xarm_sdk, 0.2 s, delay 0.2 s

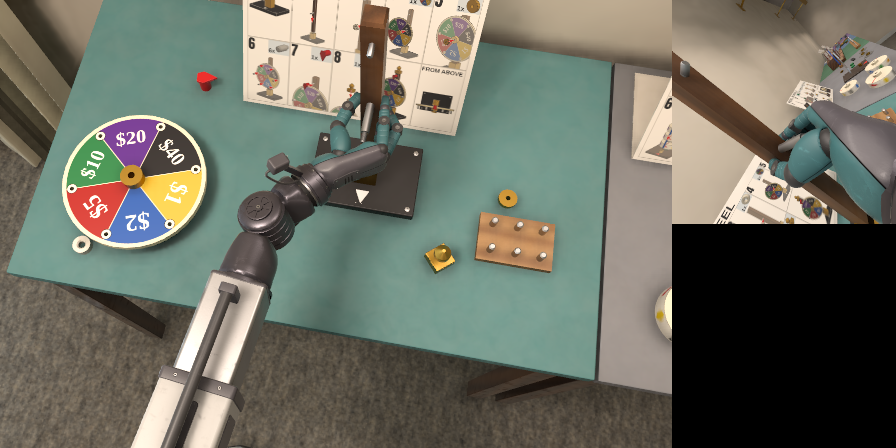R 842 -127 301, 100 3 -1, 3 -100 5, 25, tips 15 26 122, 20 66 123, 4 66 123, -13 66 120, -28 62 108. Base. Camera 380 -190 1131, 31 8 -95, 24 -97 0
arm.set_servo_cartesian([841.9, -127.4, 300.9, 96.7, -87.1, 85.3])
arm.set_gripper_position(228)
arm.move_thumb(15.1, 25.8, 122.2)
arm.move_index(20.4, 65.5, 123.1)
arm.move_middle(4.1, 66.0, 122.9)
arm.move_ring(-12.6, 65.5, 119.7)
arm.move_little(-27.9, 62.3, 108.1)
base.move(0.0, 0.0, 0.0)

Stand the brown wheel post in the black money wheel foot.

arm.set_servo_cartesian([841.2, -129.5, 296.3, 120.1, -88.8, 62.7])
arm.set_gripper_position(93)
arm.move_thumb(15.6, 46.8, 115.6)
arm.move_index(20.7, 53.2, 120.1)
arm.move_middle(4.4, 60.5, 121.1)
arm.move_ring(-12.6, 62.4, 119.0)
arm.move_little(-27.3, 62.4, 108.0)
